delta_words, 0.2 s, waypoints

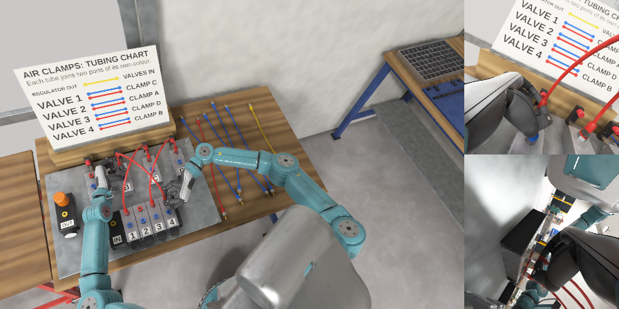R -119 1045 406, -90 37 -24, 25 -2 -97, 1, tips 19 35 106, 19 57 107, 7 45 62. L -279 1050 541, 55 37 75, 79 7 -61, 1, tips 19 -35 106, 18 -58 108, 7 -45 63. Base. Camera 1125, 11 86 50, 99 -12 0

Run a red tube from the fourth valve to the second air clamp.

R up 2 tipaway 1 close 1t502518490i504482489m500500500 L up 1 tipaway 0 close 1t499491496i503513490m500500499 B500500500
